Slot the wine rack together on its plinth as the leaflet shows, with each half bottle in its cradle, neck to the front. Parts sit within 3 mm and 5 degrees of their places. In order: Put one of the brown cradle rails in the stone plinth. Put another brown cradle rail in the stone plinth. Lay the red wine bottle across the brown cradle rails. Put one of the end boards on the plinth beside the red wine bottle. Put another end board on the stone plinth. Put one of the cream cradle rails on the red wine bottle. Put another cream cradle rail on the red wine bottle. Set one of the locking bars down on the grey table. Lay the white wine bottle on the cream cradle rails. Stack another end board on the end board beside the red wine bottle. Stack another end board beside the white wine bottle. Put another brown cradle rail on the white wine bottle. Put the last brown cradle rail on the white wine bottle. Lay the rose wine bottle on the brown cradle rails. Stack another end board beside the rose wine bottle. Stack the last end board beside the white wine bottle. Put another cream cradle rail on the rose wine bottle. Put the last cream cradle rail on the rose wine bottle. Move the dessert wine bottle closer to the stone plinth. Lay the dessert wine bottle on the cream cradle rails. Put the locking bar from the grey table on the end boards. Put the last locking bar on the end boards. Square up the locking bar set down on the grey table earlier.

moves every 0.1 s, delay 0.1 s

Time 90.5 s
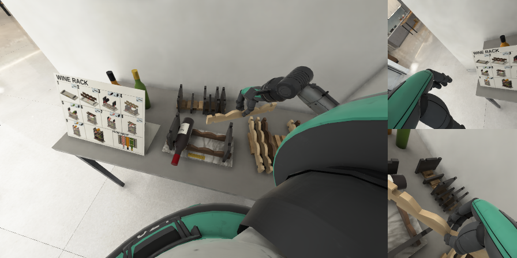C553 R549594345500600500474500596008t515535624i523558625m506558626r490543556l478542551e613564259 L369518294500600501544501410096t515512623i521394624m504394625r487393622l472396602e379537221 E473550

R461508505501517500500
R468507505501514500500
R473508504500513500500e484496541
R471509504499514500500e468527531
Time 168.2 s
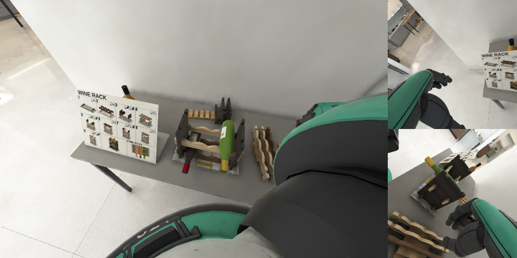C552 R603592324501598520403496523020t515529625i524564626m506564625r490540566l478539559e605572238 L368519297500600501544501410096t515512623i521394624m504394625r487393622l472396602e380539227 E473550

B475470500
B478474500
B481477500
B485481501
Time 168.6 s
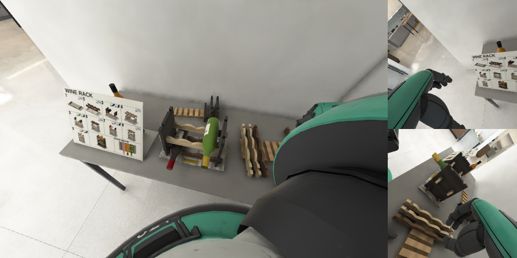C552 R603592324501598520403496523020t515529625i524564626m506564625r490540566l478539559e605572238 L368518297500600501544501410096t515512623i521394624m504394625r487393622l472396602e379539227 E473550

B488486501
B491491500
B495495500
hold
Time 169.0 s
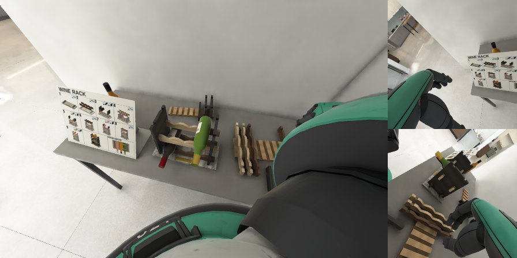C552 R603593324501598520403496523020t515529625i524564626m506564625r490540566l478539559e604572238 L368518297500600501544501410096t515512623i521394624m504394625r487393622l472396602e379539227 E473550

hold
hold
hold
hold
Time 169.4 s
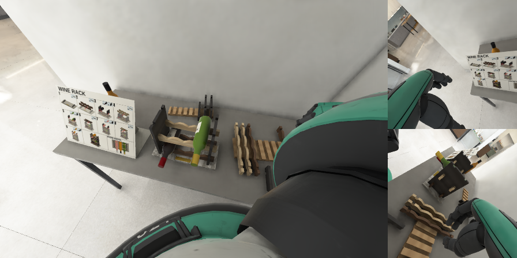C552 R603592324501598520403496523020t515529625i524564626m506564625r490540566l478539559e606572238 L368519297500600501544501410096t515512623i521394624m504394625r487393622l472396602e380539227 E473550

hold
hold
hold
R493513506499499501500
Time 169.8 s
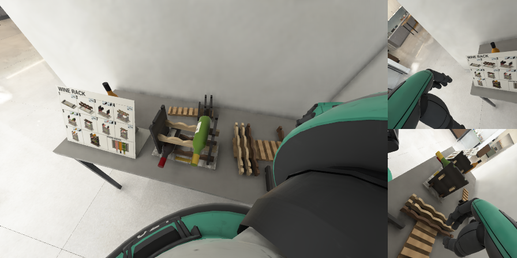C552 R603592324501598520403496523020t515529625i524564626m506564625r490540566l478539559e605572238 L368519297500600501544501410096t515512623i521394624m504394625r487393622l472396602e380539227 E473550

R488528512497498503500
R484538517496497504500
R482542519495496504500
R480544520496496504500
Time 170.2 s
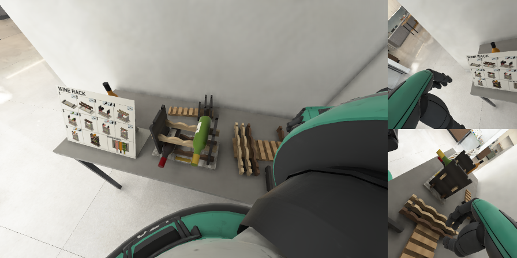C552 R599602328497599517402494520020t515529625i524564626m506564625r490540566l478539559e605574241 L368519297500600501544501410096t515512623i521394624m504394625r487393622l472396602e380539227 E473550

R480544519496497504500
R480543519496497504500
R480543519496496504500
R480542519496496504500
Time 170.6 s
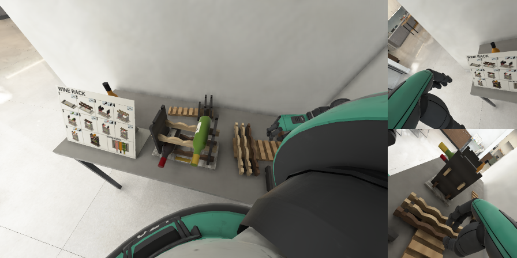C552 R590621336490599509402489516020t515529625i524564626m506564625r490540566l478539559e604578251 L368519297500600501544501410096t515512623i521394624m504394625r487393622l472396602e380539227 E473550

R482540518496497504500
R485533515497498503500
R489524510498498502500
R494512505
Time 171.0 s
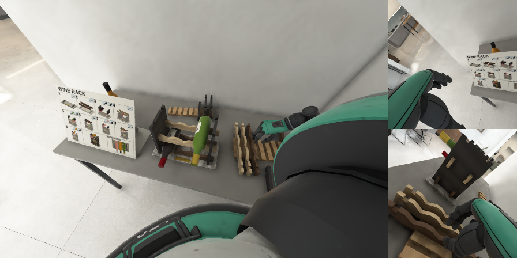C552 R582638343484599502402484512020t515529625i524564626m506564625r490540566l478539559e600581263 L368519297500600501544501410096t515512623i521394624m504394625r487393622l472396602e380539227 E473550

hold
R500500500
hold
R500501500
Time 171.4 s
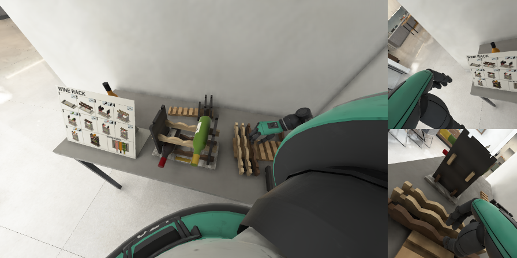C552 R581641345483599502402483511020t515529625i524564626m506564625r490540566l478539559e599582266 L368519297500600501544501410096t515512623i521394624m504394625r487393622l472396602e380539227 E473550

R500505500500501501500
R500510499
R501512499
R501512500501500501500
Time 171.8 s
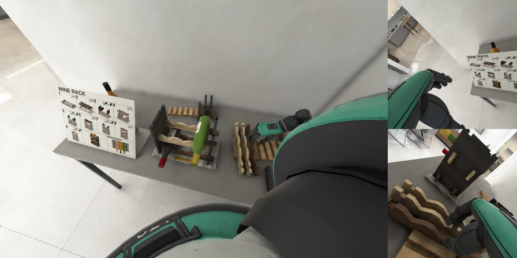C552 R581643345483598502402482512020t515529625i524564626m506564625r490540566l478539559e598582266 L368519297500600501544501410096t515512623i521394624m504394625r487393622l472396602e380539227 E473550

R500513500
R500515500
R500513500
R500510500
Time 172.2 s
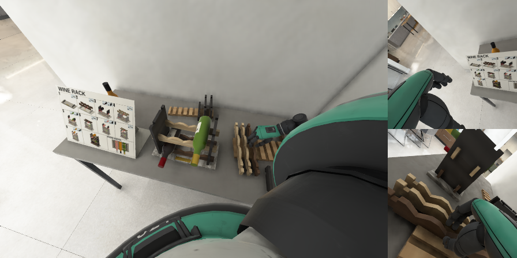C552 R581649345482598502402481512020t515529625i524564626m506564625r490540566l478539559e596584268 L368519297500600501544501410096t515512623i521394624m504394625r487393622l472396602e380539227 E473550

R499506500
R499503500
hold
Rt500504500i500496500m500498501
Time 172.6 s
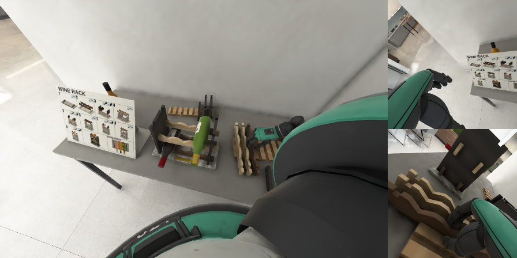C552 R581652345482598503402481511020t515529625i524564626m506564625r490540566l478539559e596584269 L368519297500600501544501410096t515512623i521394624m504394625r487393622l472396602e380539227 E473550

Rt500506500i500494500m500496501
Rt500506500i500493500m500495500
Rt500506499i500493499m500494499
Rt500501499i500498499m500494499
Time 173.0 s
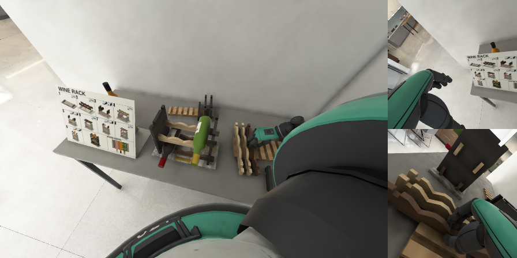C552 R581652345482598503402481511011t515534625i524559626m506560626r490540566l478539559e596584269 L368519297500600501544501410096t515512623i521394624m504394625r487393622l472396602e380539227 E473550

Rt500503499i499497499m500499499
Rt501507498i499495499m500498499r500500499l500500499
Rt501512497i499493498m500497498r500500497l501500497
R501500500t501514496i499492498m500495498
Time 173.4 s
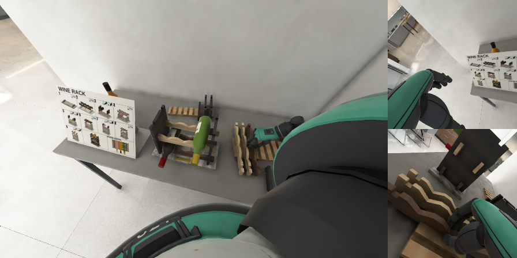C552 R581652345482598503402482512009t515534625i524558626m506558625r490540566l478539559e596584269 L368519297500600501544501410096t515512623i521394624m504394625r487393622l472396602e380539227 E473550

R501495500t501513496i498492497r500500497l501501497
R500489500r500500497
R500480500r500500497l501501498e509494494
R500473500r500500497l500500498
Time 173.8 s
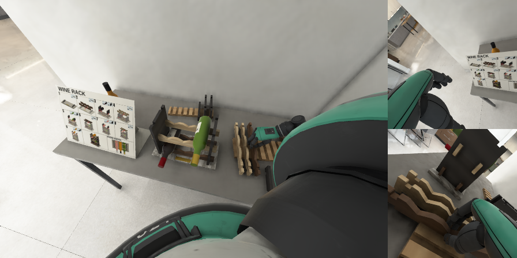C552 R581650345482598503402482512008t515535624i524557626m507558625r490540562l479540555e596584268 L368519297500600501544501410096t515512623i521394624m504394625r487393622l472396602e380539227 E473550

R501471500
R500474500t502512496r500501497l500500498
R500484499
hold
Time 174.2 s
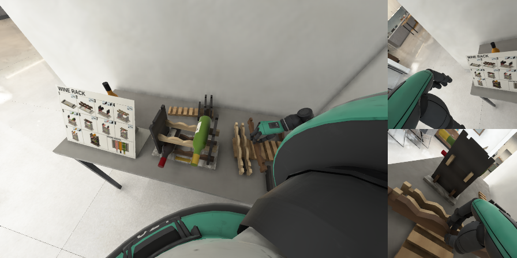C552 R581639345482598503402482512008t515535624i524557626m507558625r490540559l479540553e600581265 L368519297500600501544501410096t515512623i521394624m504394625r487393622l472396602e380539227 E473550

R500499500r500501498l500501499
hold
R499497500500501500500
R491485501499507499500i499493498r499502499l500501499
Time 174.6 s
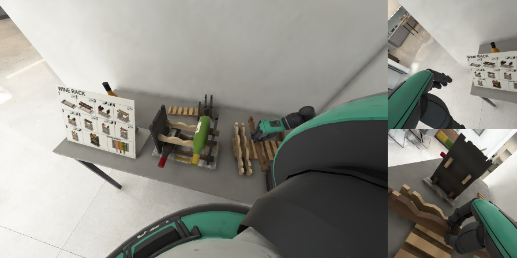C552 R581637344482598503402481512008t515535624i524557626m507558625r490542556l478541551e600581265 L368519297500600501544501410096t515512623i521394624m504394625r487393622l472396602e380539227 E473550

R483472502499513499500
R477463503499517499500
R475459503499519500500
R474457503499519500500
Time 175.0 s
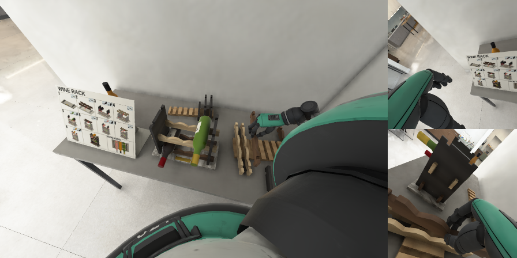C552 R574625346484599505406483530008t515535624i524557626m507558625r490543556l478542551e600581258 L368519297500600501544501410096t515512623i521394624m504394625r487393622l472396602e380539227 E473550

R474457503499519499500
R474458504499520499500
R475458504499520499500
R474457504499520500500
